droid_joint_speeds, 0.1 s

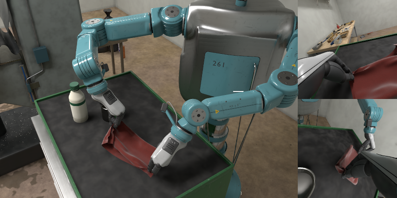R joints 67 75 -61 100 103 -74 -47, 427 -372 66, -7 -16 -98, 37 91 -17, 0, tips 15 43 126, 17 57 127, 6 45 63. L joints 81 -14 -90 53 52 -49 70, 544 -209 20, -8 -33 -94, -97 25 -1, 0, tips 17 -39 126, 19 -52 126, 7 -45 63. Torso joints 360. Camera 1059 -100 687, -78 -18 -61, -23 97 0

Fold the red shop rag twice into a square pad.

[0.00, 0.00, 0.00, 0.00, 0.00, 0.00, 0.00, 1.00, 0.000, 0.000, 0.000, 0.000, 0.000, 0.000, 0.000, 0.000, 0.000, 0.01, -0.01, 0.00, -0.02, -0.01, -0.02, 0.04, 1.00, -0.002, 0.010, 0.000, 0.000, 0.000, 0.000, 0.000, 0.000, 0.000, 0.000]
